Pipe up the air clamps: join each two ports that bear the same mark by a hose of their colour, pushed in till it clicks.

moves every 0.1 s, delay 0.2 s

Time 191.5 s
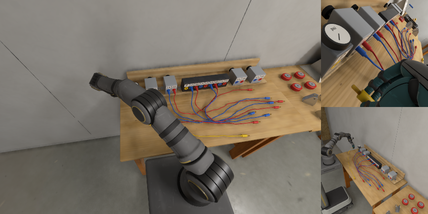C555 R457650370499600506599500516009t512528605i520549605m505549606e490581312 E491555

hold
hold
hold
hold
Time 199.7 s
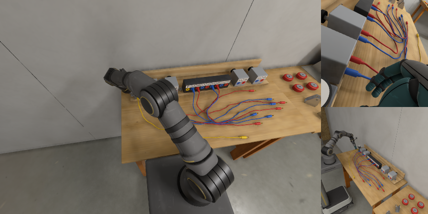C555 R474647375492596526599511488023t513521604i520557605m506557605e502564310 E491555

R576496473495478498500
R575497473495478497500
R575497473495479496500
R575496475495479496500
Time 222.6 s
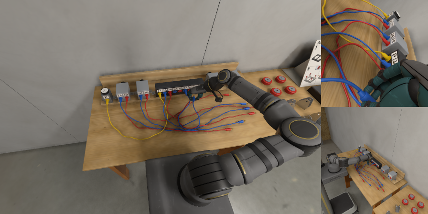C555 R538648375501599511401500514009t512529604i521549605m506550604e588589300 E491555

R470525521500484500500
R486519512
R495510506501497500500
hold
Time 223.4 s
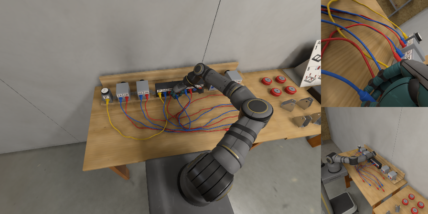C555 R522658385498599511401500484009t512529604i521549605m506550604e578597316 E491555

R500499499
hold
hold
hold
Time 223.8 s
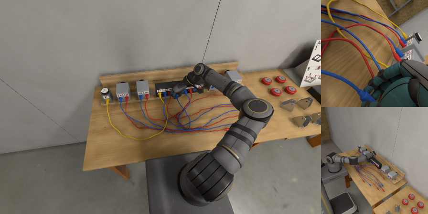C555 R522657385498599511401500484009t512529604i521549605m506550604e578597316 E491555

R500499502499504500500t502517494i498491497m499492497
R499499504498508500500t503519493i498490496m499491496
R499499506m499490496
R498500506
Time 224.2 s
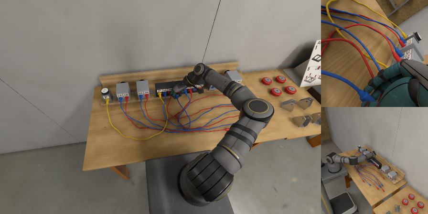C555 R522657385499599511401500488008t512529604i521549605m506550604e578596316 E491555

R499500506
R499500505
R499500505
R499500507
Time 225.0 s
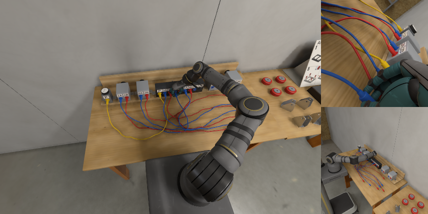C555 R521657390499600509400500490008t514528604i521549605m506550605e575597319 E491555

R500500505
hold
R500500503
hold
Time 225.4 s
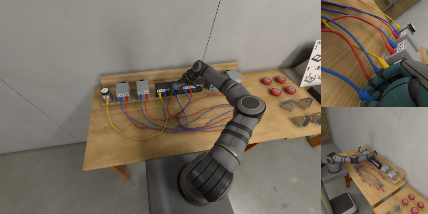C555 R520657391499600509400500491008t514529604i521549605m506550605e574597320 E491555

hold
Rt500520492
Rt500512496i498494498m499494498
R500499501t500502500i500499500m500499500
R501500496500498500500t500499500i500501500m500501500
R504502487501492499500t500499500i500501500m500501500e508502493
R506504481502485499500t500499500i500502500m500502500
R505503483502481498500t501498500i500503500m500503500
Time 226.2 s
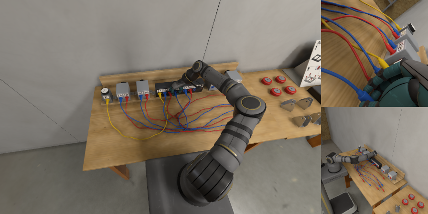C555 R521657390499600509400500490011t514526605i521550605m506551605e575597319 E491555

R502502491502483498500
R500500498501489499500t500499500
Rt499500500i499501500m500501500
Rt499500500i499501500
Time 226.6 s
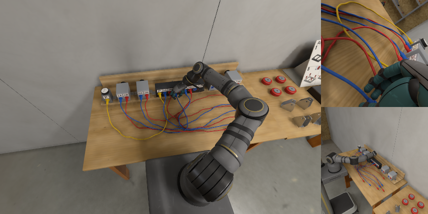C555 R522658385499599512404502471016t514525605i521553605m505553605e575598319 E491555

hold
hold
R501499500501494499500t499505500i500496500m500496500
R502499500501487498500i500495500
R502499500502482498500t499505500i500495500m500495500
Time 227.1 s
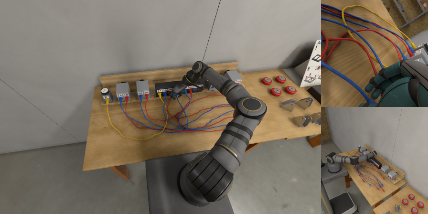C555 R522658385498599512405502468016t513525605i520554605m506554605e575599319 E491555

R500500500502481498500t500505500i499495500m500495500
R500500500502486499500t500505500i499495500m500495500
Rt500502500i500494500m500495500
Rt500500499i500493499m500499500
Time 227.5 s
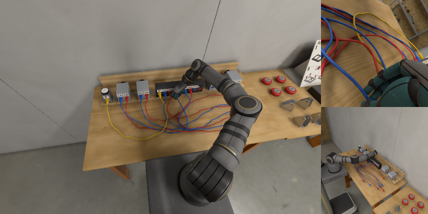C555 R522658385498599513414505450005t513530605i520549606m506548605e571599322 E491555

Ri499491498
Rt500504499i499494498m500499499
R500500502500501500500t501519494i497490496m499492496
R500499503t503532485i495484492m498486492
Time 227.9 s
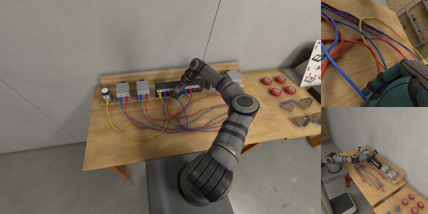C555 R522658385497599514416505447004t513529605i521546606m506546605e571599323 E491555

R499499504t505539476i493479489m498482489
R498499507
R498500509t506536478m497483490
R498500512t504532482i495482491m498485491
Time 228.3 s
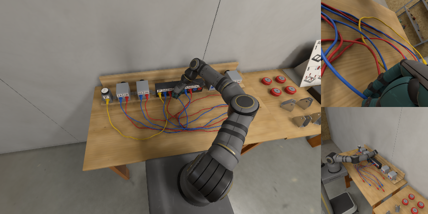C555 R522658385498599514415505447000t513533604i519545606m506545605e570599323 E491555

R498500514t504533481i495481491m498484491
R498500515t503534480m498483490
R498501515t503534479i493479490m498482489
Rt504534479i494478489m498481489
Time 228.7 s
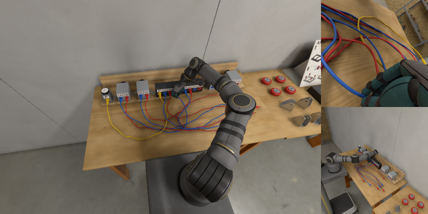C555 R522657388498599513416505447000t515534604i521546606m506546605e567600326 E491555

R499502511t504534478i493476488m498480488
R499502511501501500500t503535477m498479488
hold
R499502510
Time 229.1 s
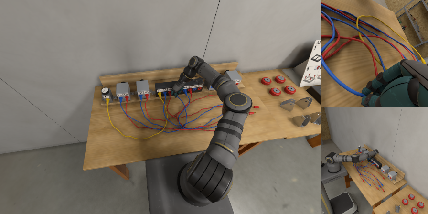C554 R521657389498599513416505446000t516535604i522547607m506547606e566600327 E491555

hold
R499501504501501500500t501528483i494482491m498484490
R500500498t499509495i497495497m499496496
R499499496500500500500t497490500i499508499m500508499
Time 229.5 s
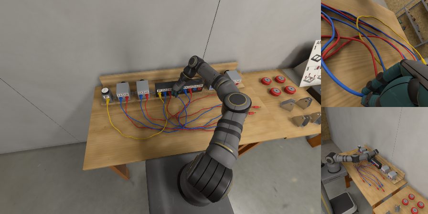C554 R521657389498599512416505446000t516535604i522547607m506547606e566600327 E491555

R497499496t498486501i499509499m500510500
R497497497t497485501i499509499m500511501
R498496497t499491501i499505500m500505501
R500490498t500498500i500501500m500501500e503500498
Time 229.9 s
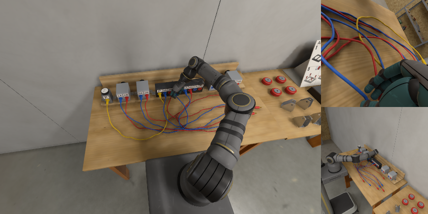C555 R521657386498599513416505446019t513524604i520556605m506556605e568599324 E491555

R502484497500501500500e505496496
R510478493500506501500
R520475488500513501500
R536478482500521501500
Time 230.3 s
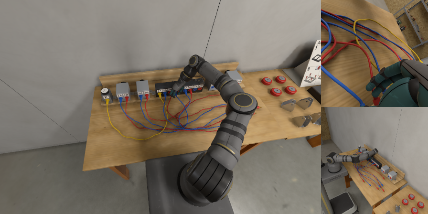C555 R522652385498599513415505448023t513522604i520557605m506557605e570597323 E491555

R548484478499528501500
R557489476499533501500
R560492476499535502500
R561495476499535502500e530488439
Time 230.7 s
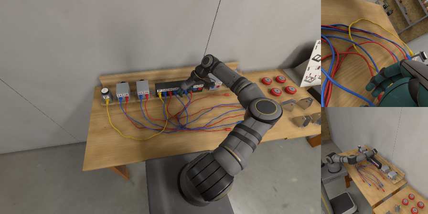C555 R536646379501599513403504475023t513522604i520557605m506557605e584591308 E491555

R561497476499534502500e524492439
R561499476500534501500
R561500476500534501500
R560502477500535501500
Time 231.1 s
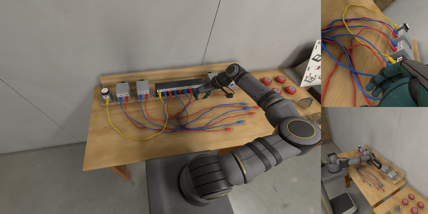C555 R557644370504599511401502517023t513522604i520557605m506557605e593587287 E491555

R560504477500535501500
R560506477500534501500
R561508477500534501500e497495459
R560510477501534501500
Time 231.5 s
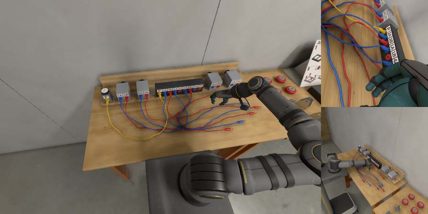C555 R579646362507599510417500556023t513522604i520557605m506557605e594583269 E491555

R560511477501535501500
R558516478501535500500
R554522479501534500500
R542529484501529500500
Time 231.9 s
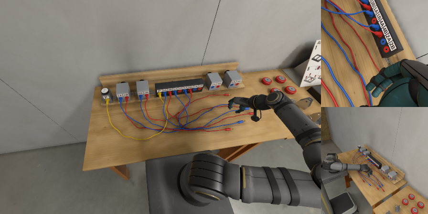C555 R600650354508599507447498585023t513522604i520557605m506557605e592582258 E491555

R527532490501524500500
R513525496500515500500
R504514499
R501504500
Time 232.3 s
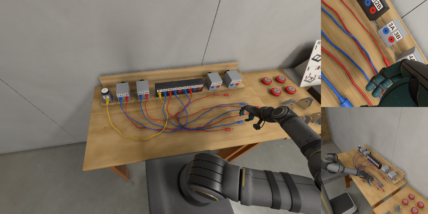C555 R611660349510599506475497597023t513522604i520557605m506557605e591581256 E491555

hold
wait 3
R499501502
hold
hold
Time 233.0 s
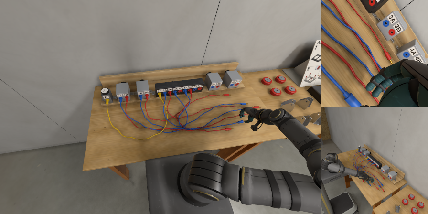C555 R612661349510599505477498597023t513522604i520557605m506557605e591580256 E491555

hold
R497504500500501500500
R495509499
R495514498
R496517499
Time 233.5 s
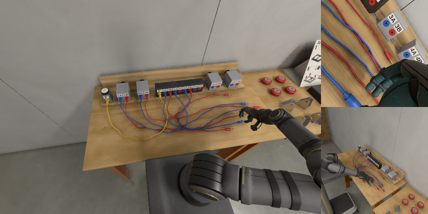C555 R611662349510599505477498597023t513522604i520557605m506557605e591580257 E491555

R498517500
R499514501
hold
hold
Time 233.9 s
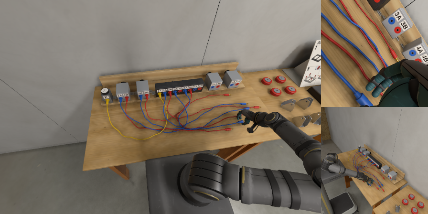C555 R610667349510599505478497597023t513522604i520557605m506557605e592582258 E491555

hold
Rt500503500i500497500m500498500
Rt500505500i500495500m500495500
R500501501500499500500
Rt500505500i500494500m500495500
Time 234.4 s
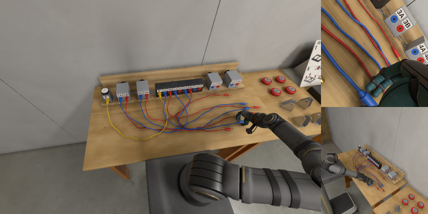C555 R610668349510599505478498597021t513522604i520556605m506556605e593583258 E491555

R500501500t500504500i500494500m500495500
R499499500500498500500t500504500i500493499m500495500
R498489500500495500500t500499500i499492499m499500500
R496476502500491500500t500504499i499497499m500498499
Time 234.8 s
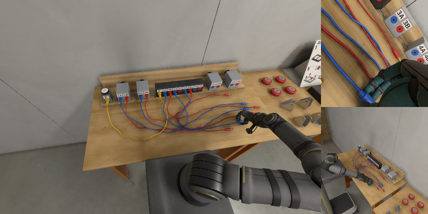C555 R610668349510599505477497597011t513527605i521551606m506550606e593583257 E491555

R490462507500483499500t501512497i499496499m500496498e499502494
R482456513499476499500t502518494i499495498m500493497e502505501
R471459521499470500500t503518494i498493497m499493497e505507512
R462467527499468500500t502518493i498491496m499491496
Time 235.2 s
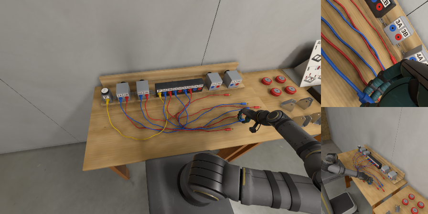C555 R608660350510599507464497593009t512527605i520549606m506550605e592584256 E491555

R454478532499467500500t502517494
R451486534500467500500
R450493534500467500500
R450496535500467500500
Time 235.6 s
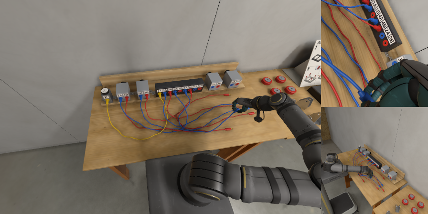C555 R595649359507599509432499573008t512528604i520549605m506549605e595586266 E491555

R449499535500467500500
R449501535500467500500
R450504534500467499500
R451507534500467499500
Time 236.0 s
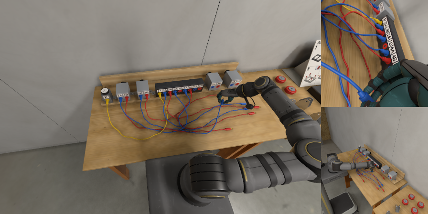C555 R577647371503599511409499541008t512528604i520549605m506549605e594590284 E491555

R453512535500468499500
R456517534500470499500e470523560
R466522529500477499500
R478523522500485500500
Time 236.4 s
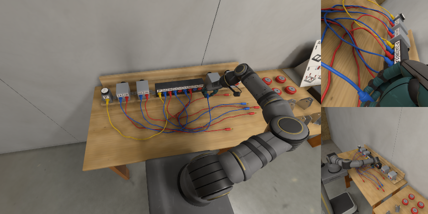C555 R561650383500599511400499502008t512528604i520549605m506549605e587596305 E491555

R490517512
hold
R500502501
hold
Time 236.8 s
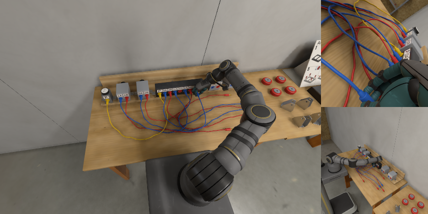C555 R553658390498599511401499484008t512528604i520549605m506549605e580602314 E491555

hold
hold
hold
R500499500
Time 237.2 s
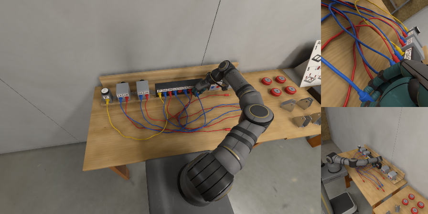C555 R553658390498599511401500485008t512528604i520549605m506549605e580602314 E491555

hold
hold
R499499502501502500500t504521491i498490496m499489495
R499499503503503500500t504522491i498489496
R498499506503503500500
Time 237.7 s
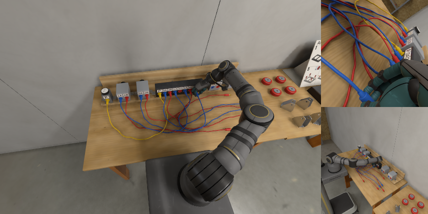C555 R553658390498599511401500485008t513528604i520549605m506549605e580602314 E491555

R498499507t503522491
R498499509500501500500
R498500509
R499500511
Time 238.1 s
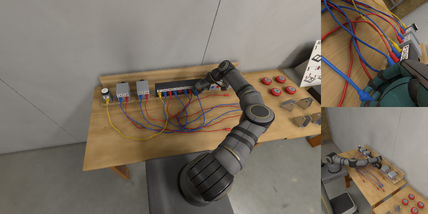C555 R552657392498599514401500488008t513528604i521549606m505549605e580602315 E491555

R499500511
R499499509
R499500507
hold
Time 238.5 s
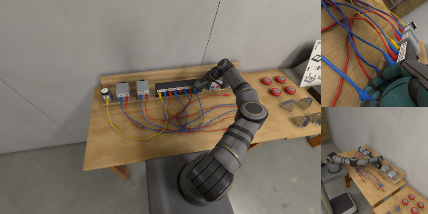C555 R552657396498599513401500488008t514529604i521549606m506549605e577602318 E491555

hold
R500500501t501517494i497491497m499491496
R501499498500499500500t500506498i499497499m500497499
R504501489502494499500t500499500i500501500m500501500
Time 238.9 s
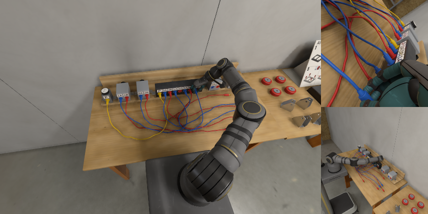C555 R552657396498599513401500488008t514529604i521549606m506549605e576603319 E491555

R506502481503488498500t500499500m500501500
R505503481504484498500t501499500i500502500m500502500
R503501489504483498500t501498500i500503500m500502500
R501500497503488499500t501497500i500504500m500503500
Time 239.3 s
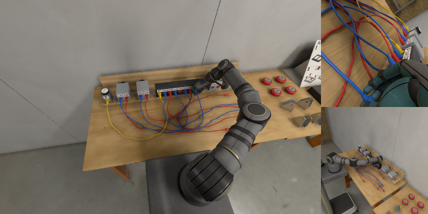C555 R553658392498599515402502479011t513527604i521550606m506551606e579602316 E491555

Rt500498500i500504500
Rt499499500i500502500
Ri499500500
Rm500500499
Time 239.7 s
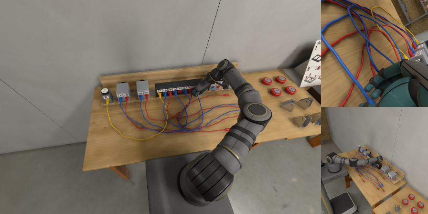C555 R554658390497598518406504467018t513524604i521555606m506555606e579602315 E491555

R500500500500499499500t499503500i499495499m500496499
R500500500502494498500t499505500i500493500m500494500
R500499500504488497500i500494500
R500499500505484497500t500505500i500494500m500495500
R500499500505484497500t500505500i500493500m500494500
R500500500503488498500t500505500i499492499m500494500
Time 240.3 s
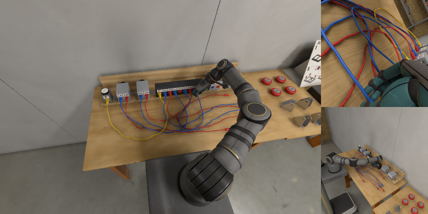C555 R554658390498598521409507459008t512529605i520549606m506549606e578601317 E491555

R500500500501493499500t500500499i499491498m500499500
Rt501510497i498491497m499495497
Rt503526489i495485494m498488493
R500500501500501500500t505537480i492479490m498482490
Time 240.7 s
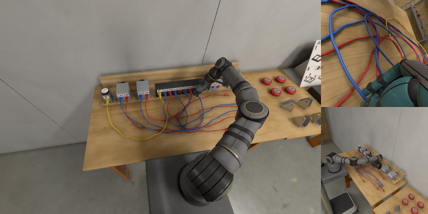C555 R554658390497597524416510447003t513529605i522545606m506545606e577601318 E491555

R500500502t506538478i493478489m499482489
R499500504t506538477i494478488
R499500505t506538476m499481488
R499500507t505538476
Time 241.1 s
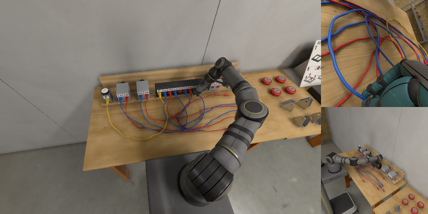C555 R554658390497597524415510448000t513532605i521543606m505544606e577601318 E491555

R498501509
R498501512m498480487
R497501514
R498501515
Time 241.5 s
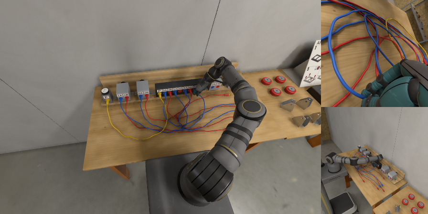C555 R553657391497597523415510447000t514533604i521543606m505544606e575601320 E491555

R497501515
hold
R498502511t503533481i493480490m498481488
Rt502528485i494482492m498483490
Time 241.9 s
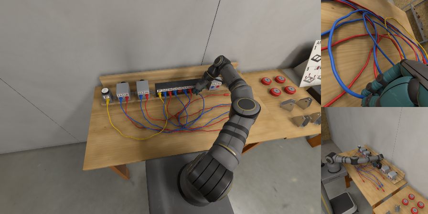C554 R553657394497597523416510447000t514534604i521544606m506546606e572602323 E491555

Rt501523488i494485493m498485492
Rt500518492i495486494m498487494
Rt499513495i495489496m498489495
Rt498508498i496490497m499490497
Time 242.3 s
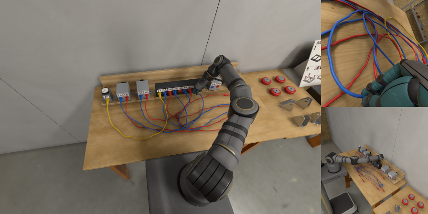C554 R553657394497597523416510447000t515535604i523545606m507547606e572602324 E491555

hold
Rt499508497m499489496
R498502503t497504498i496492498m498492496
R499501496500500500500t496495499i497501499m498499497e510500493
